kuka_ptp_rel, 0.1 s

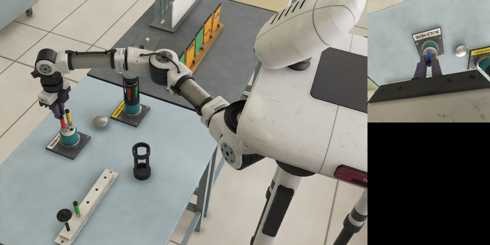R joints 36 95 -95 61 97 -88 27, 893 -60 154, 0 0 -100, -3 -100 0, 13. Torso joints 679. Base. Camera 152 759 1205, 23 -66 -72, -93 -37 5

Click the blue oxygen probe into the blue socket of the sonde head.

PTP_REL {A1 -0.13, A2 -0.06, A3 -0.05, A4 -0.24, A5 -0.01, A6 0.00, A7 -0.12}
GRIP(27.8)
